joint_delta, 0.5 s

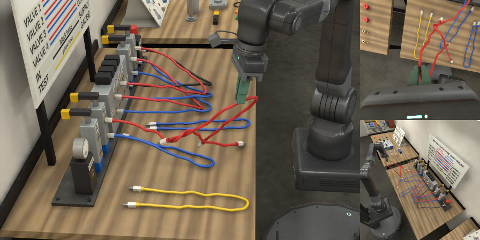R joints -65 18 60 -7 96 47, 342 387 324, 16 5 -99, 29 -96 0, 7. Torso joints 324. Base. Camera 302 1563 1025, 13 -83 -54, -99 -13 -5

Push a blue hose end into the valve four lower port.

R513546423543568473493 B500500500
